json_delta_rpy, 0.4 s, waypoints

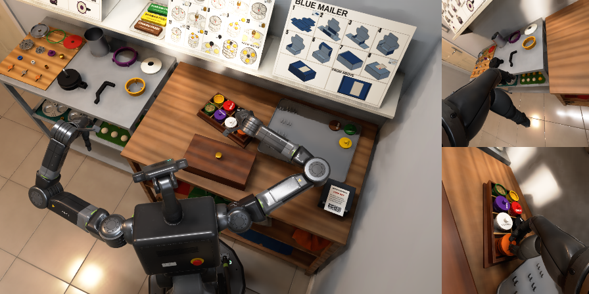R 532 -306 82, 8 -11 -99, 98 18 6, 4, tips 15 36 124, 23 54 125, 6 56 125, -10 43 56, -22 42 51. L 479 328 229, 0 0 -100, -100 0 0, 96, tips 15 12 123, 21 -106 124, 4 -106 125, -13 -107 122, -28 -104 102. Base. Camera -338 -150 1471, 49 -3 -87, -11 -99 -3

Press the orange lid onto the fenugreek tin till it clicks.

{"right": {"position": {"x": 0.2, "y": -1.3, "z": -4.8}, "rotation": {"roll": 6.7, "pitch": 1.4, "yaw": 0.1}, "grip": 0.00, "thumb": {"thumb_x": -0.2, "thumb_y": 9.8, "thumb_z": -3.2}, "index": {"index_x": -1.1, "index_y": -4.3, "index_z": -1.5}, "middle": {"middle_x": 0.0, "middle_y": -6.0, "middle_z": -3.0}, "ring": {"ring_x": -0.1, "ring_y": 0.2, "ring_z": -0.3}, "little": {"little_x": 0.4, "little_y": 0.0, "little_z": 0.0}}, "left": {"position": {"x": 0.0, "y": -0.3, "z": 0.1}}}
